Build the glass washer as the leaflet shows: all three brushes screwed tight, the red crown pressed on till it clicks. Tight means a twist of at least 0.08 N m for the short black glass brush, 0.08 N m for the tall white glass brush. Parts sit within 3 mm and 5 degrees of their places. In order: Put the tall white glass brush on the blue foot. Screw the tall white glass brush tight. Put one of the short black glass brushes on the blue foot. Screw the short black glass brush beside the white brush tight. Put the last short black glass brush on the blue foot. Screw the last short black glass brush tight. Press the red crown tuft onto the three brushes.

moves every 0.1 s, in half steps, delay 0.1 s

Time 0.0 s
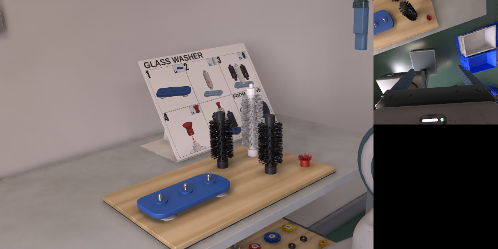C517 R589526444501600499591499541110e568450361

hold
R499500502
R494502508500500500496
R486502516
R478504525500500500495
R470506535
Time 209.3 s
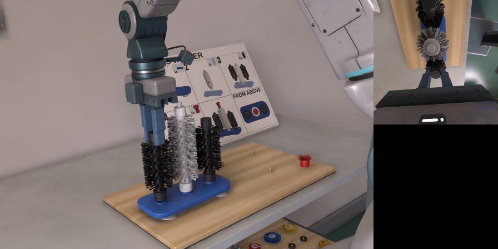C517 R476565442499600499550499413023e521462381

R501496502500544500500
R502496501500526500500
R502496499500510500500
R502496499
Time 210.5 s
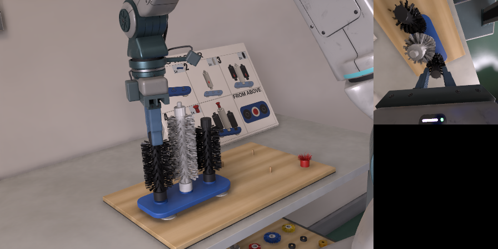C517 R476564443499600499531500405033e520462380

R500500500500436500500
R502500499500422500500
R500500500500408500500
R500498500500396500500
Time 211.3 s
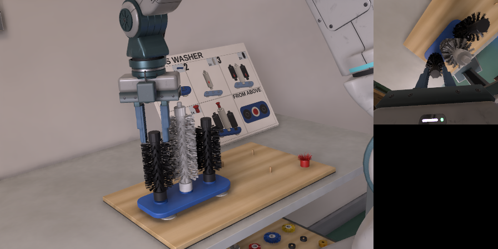C517 R478564442500600499600500499033e526461385

R500500500500390500500
R500502500500388500500
R502500499500390500500
R500500500500390500500
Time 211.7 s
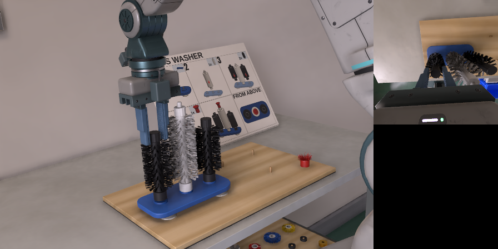C517 R479564443501600500564500577033e530460389

R500500500500390500500
R500500500500388500500
R500500500500388500500
R500500500500390500500
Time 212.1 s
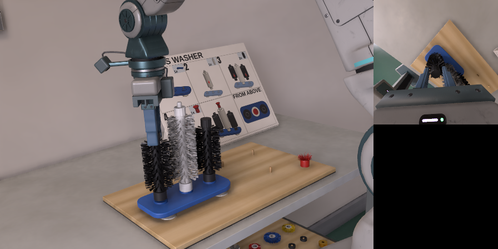C517 R479564444501600501499499600033e532460391

R500500500500390500500
R500500500500392500500
R502500499500400500500
R500500500500412500500
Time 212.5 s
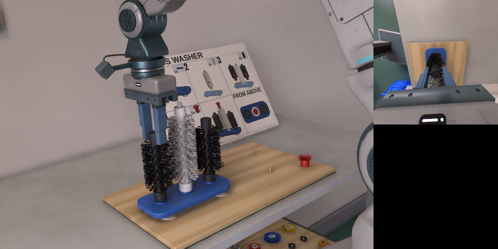C517 R478564445501600501429500570033e535461395

R500500500500426500500
R500498500500442500500
R500498500500466500500e501498498
R500500500
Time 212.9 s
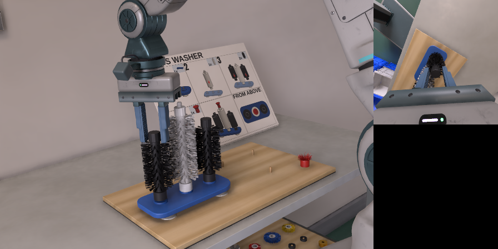C517 R477564445500600501404500527033e537461397

hold
hold
R502500499500502500494
hold
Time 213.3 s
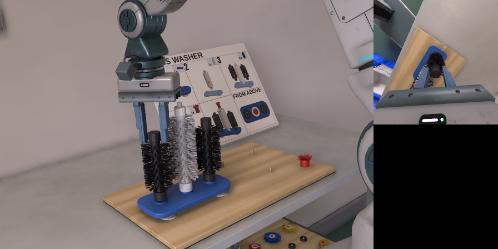C517 R477564445500600501404500527027e536461397

R500500500500500500494
hold
R500498500501500502494
hold
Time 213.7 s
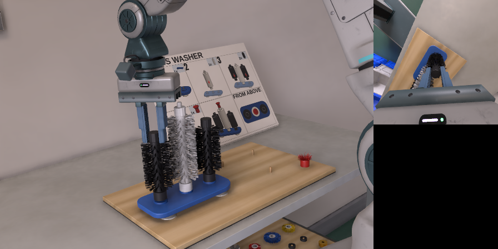C517 R477564445500600501404499527023e537461397

R500500500500500500500
hold
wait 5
R500500500500516500500
R500500500500536500500
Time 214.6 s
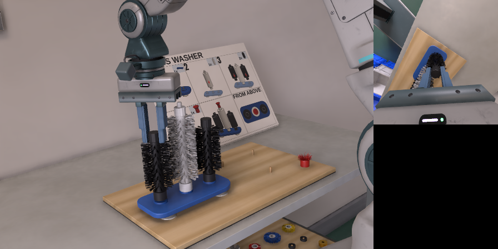C517 R477564445500600501405499530023e536461396

R500500500500552500500
R502500499500562500500
R502500499500572500500
R502500499500580500500
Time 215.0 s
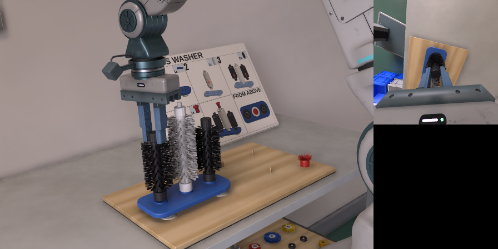C517 R478564445500600501426499568023e535461395

R502500499500584500500
R502500499500586500500
R502502499500586500500
R502502499500586500500
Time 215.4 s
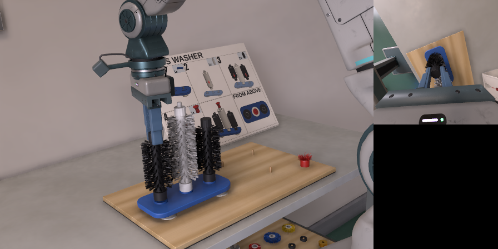C517 R478564444501600501471499596023e533460393

R502502499500586500500
R502502499500586500500
R502502499500586500500
R502502499500586500500
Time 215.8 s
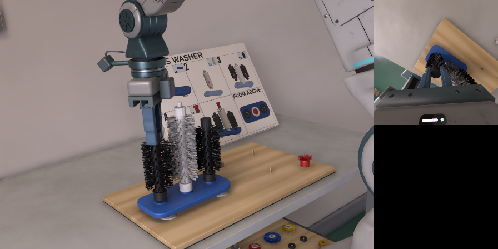C517 R479564444501600500540499592023e530460390

R500500500500586500500
R500500500500586500500
R500500500500586500500
R500502500500586500500
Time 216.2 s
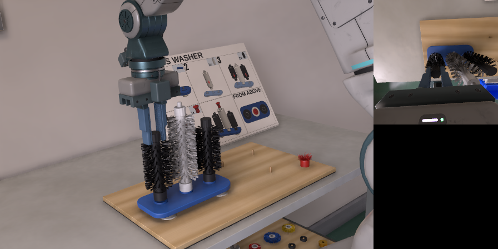C517 R478564443501600500581499558023e529460388

R500502500500586500500
R502502499500586500500
R502502499500586500500
R502500499500586500500
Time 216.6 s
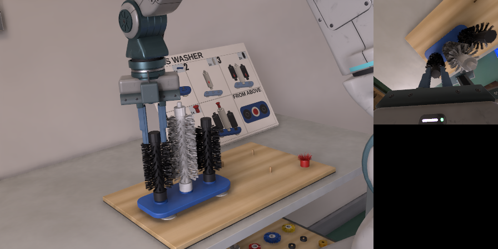C517 R478564442501600499600499500023e526461386

R502500499500586500500
R502500499500586500500
R502500499500586500500
R502500499500584500500e481504485
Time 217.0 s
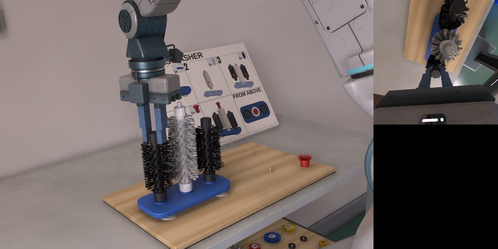C517 R477564442500600499576499435023e523461383

R502500499500576500500
R502500499500568500500
R502500499500556500500
R500500500500544500500
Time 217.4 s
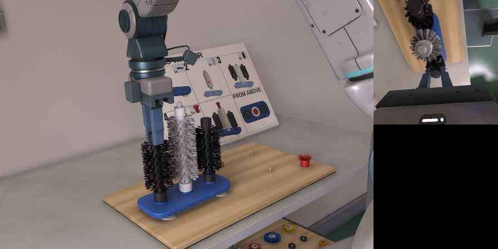C517 R476564443499600499536499407023e520462381

R500500500500526500500
hold
hold
R502500499500500500515
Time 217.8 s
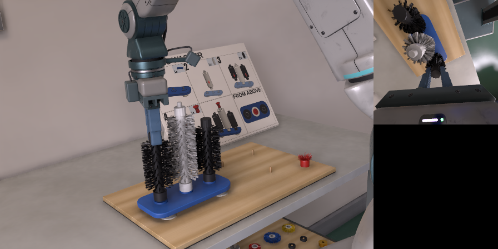C517 R476564443499600499525499403023e520462380

R502500499500500500510
hold
hold
R498500501500496500500
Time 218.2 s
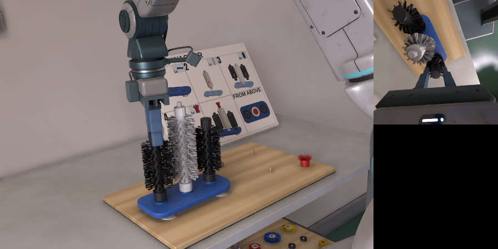C517 R476564443499600499525499403033e520462380

R500500500500478500500
R500500500500456500500
R500500500500436500500
R500498500500422500500
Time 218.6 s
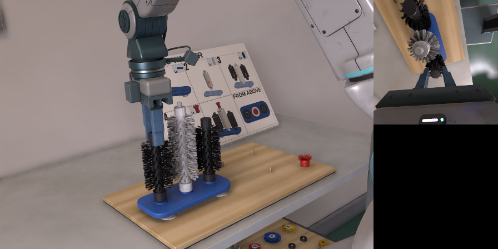C517 R477564442499600499545499411033e520462381

R500498500500406500500
R501498502500396500500
R501500502500390500500
R501500502500390500500
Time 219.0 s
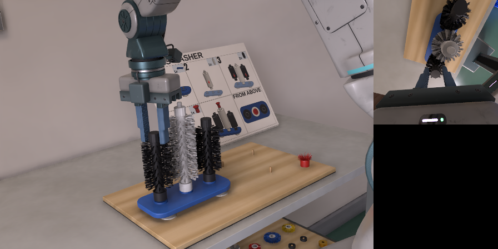C517 R477564442500600499595499469033e524461385

R500500500500390500500
R500500500500390500500
R500500500500390500500
R500500500500388500500
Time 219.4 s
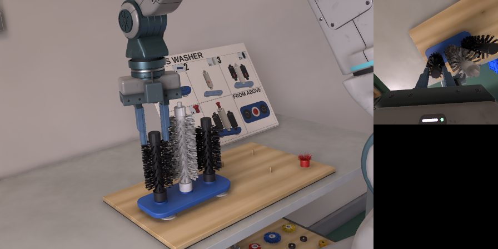C517 R478564443501600499593499537033e527461387

R500500500500388500500
R500500500500390500500
R500500500500390500500
R500500500500390500500
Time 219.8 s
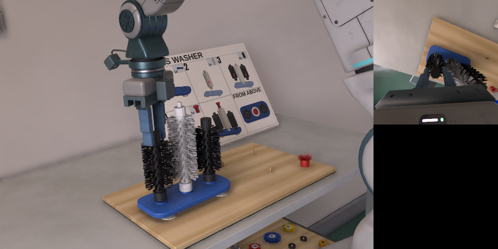C517 R479564444501600501529499596033e531460391

R502500499500390500500
R502500499500390500500
R500500500500388500500
R500500500500390500500
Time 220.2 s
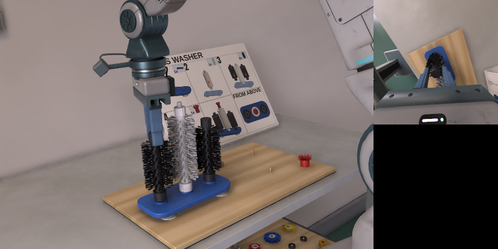C517 R478564445501600501461499592033e534461393

R500500500500400500500e507502509
R500500500500414500500
R499500498500428500500
R500500500500442500500
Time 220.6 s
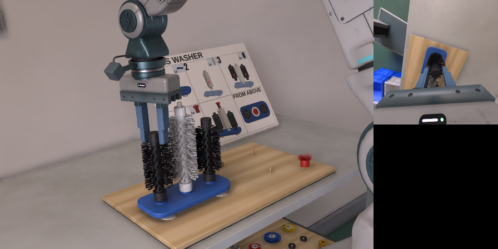C517 R477564445500600501409499541033e536461396

R502500499500466500500
hold
R500500500500498500500
hold
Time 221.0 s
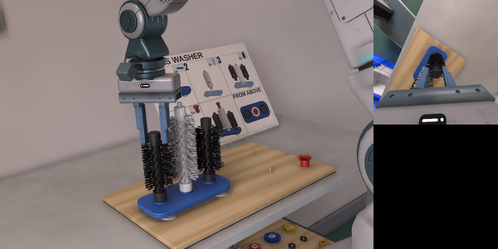C517 R477564445500600501403499526033e537461397

R500500500500500500494
hold
R500498500500500500494
hold
R502498499500500500494
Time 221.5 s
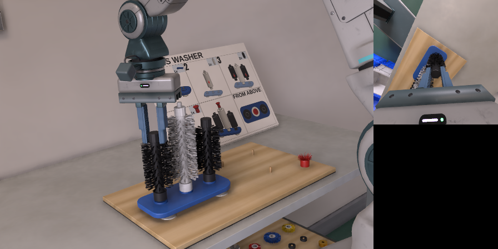C517 R477564445500600501403499526023e537461397

hold
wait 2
R500498500500518500500
R502498499500536500500
R502498499500552500500
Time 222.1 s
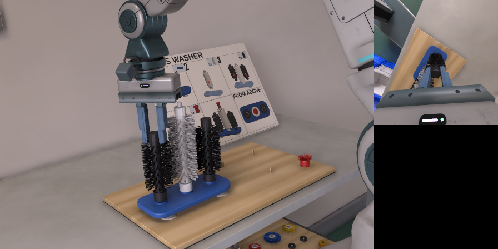C517 R477564445500600501406499534023e536461396

R500500500500562500500
R500500500500572500500
R500498500500580500500
R502498499500584500500
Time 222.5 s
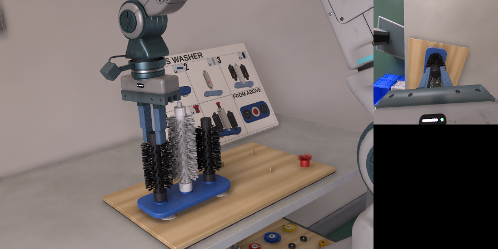C517 R478564445500600501426499567023e535461395

R502498499500586500500
R500498500500586500500
R500498500500586500500
R502498499500586500500
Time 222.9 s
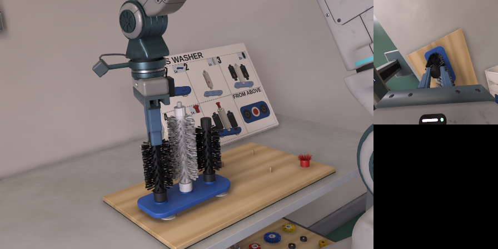C517 R478565444501600501486499599023e532461392

R502498499500586500500
R500498500499586498500
R500498500499586498500
R502498499500586500500
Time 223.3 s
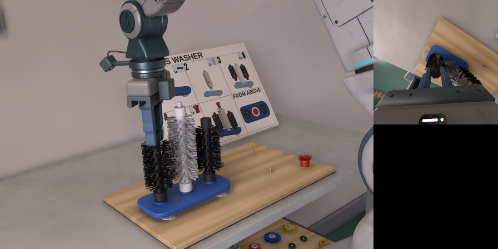C517 R479565444501600500540499592023e530460390

R502498499500586500500
R500498500500586500500
R500498500500586500500
R500498500500586500500
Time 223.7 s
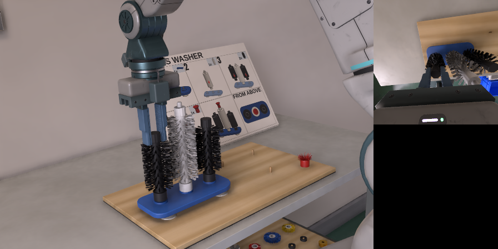C517 R478565443501600499589499545023e527461387

R502498499500586500500
R502498499500586500500
R502498499500586500500
R502498499500586500500
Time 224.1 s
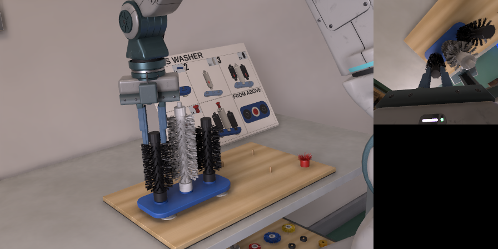C517 R478565442500600499599499484023e525461385

R502498499500586500500
R500496500500586500500
R500496500500584500500
R500496500500576500500e483504484
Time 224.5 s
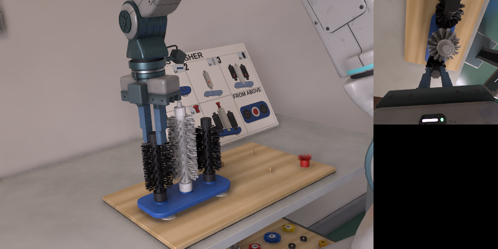C517 R477565442500600498576499435023e523461383

R500496500500568500500
R500498500500556500500
R500498500500544500500
R500498500500526500500
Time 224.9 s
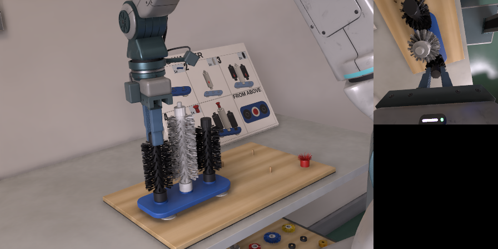C517 R476565443499600499533499406023e520462380

hold
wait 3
R500496500
hold
hold
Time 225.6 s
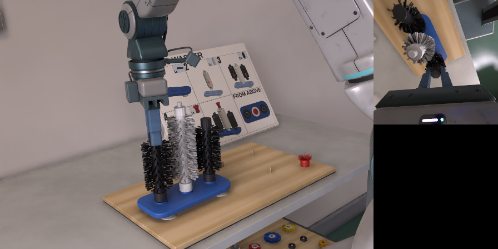C517 R476565443499600499525499403023e520462380

R500496500500500500514
R500496500500500500510
hold
hold
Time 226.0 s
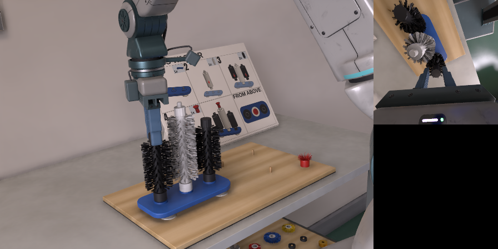C517 R476564443499600499525499403033e520462380

R500500500500488500500
R502500499500468500500
R502500501500446500500
R502500501500428500500
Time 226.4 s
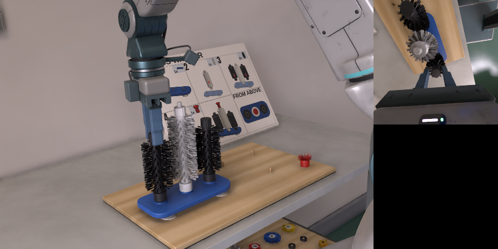C517 R477564443499600499545499411033e521462381

R500500500500414500500
R500500500500402500500
R500500500500392500500
R500498500500390500500
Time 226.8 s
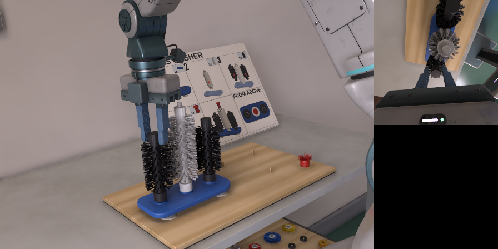C517 R477564442500600499592499460033e524461384

R500498500500390500500
R500500500500390500500
R500502500500388500500
R500500500500388500500
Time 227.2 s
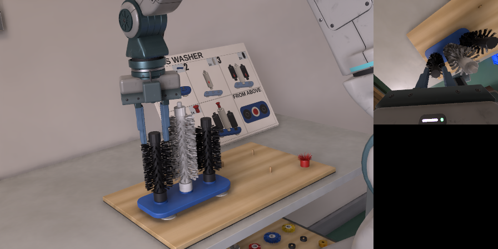C517 R478564443501600499593499537033e528461387

R500500500500390500500
R500500500500390500500
R500500500500390500500
R502500499500390500500
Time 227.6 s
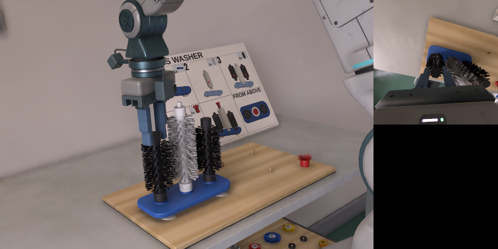C517 R479564444501600500547499588033e530461390

R502500499500390500500
R500500500500388500500
R500498500500388500500
R500498500500390500500
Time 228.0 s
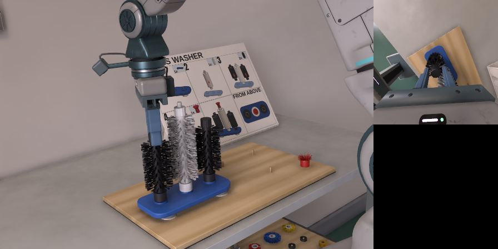C517 R478564445501600501460499592033e534461393

R500500500500396500500
R500500500500406500500
R500500500500420500500e506500507
R501500502500434500500
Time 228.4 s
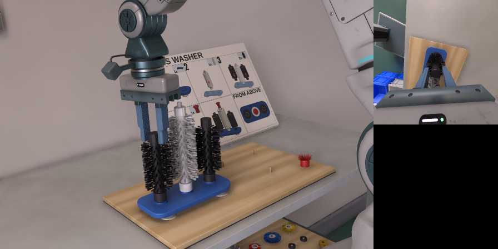C517 R477564445500600501414499552033e536461396

R500500500500454500500
R500500500500478500500
hold
hold
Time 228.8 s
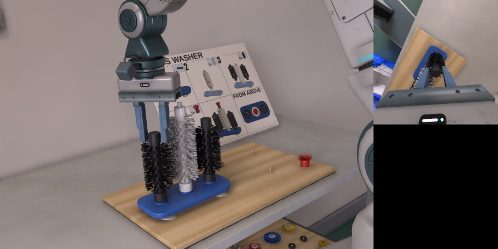C517 R477564445500600501404499526033e537461397

R500500500500500500494
hold
R500500500500500500494
hold
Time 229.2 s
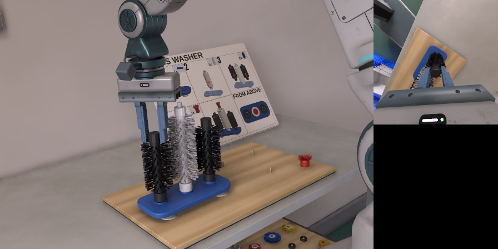C517 R477564445500600501403500526023e537461397

R500500500500500500494
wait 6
R500502500
hold
hold
R500502500500518500500
R500502500500536500500
R500502500500552500500
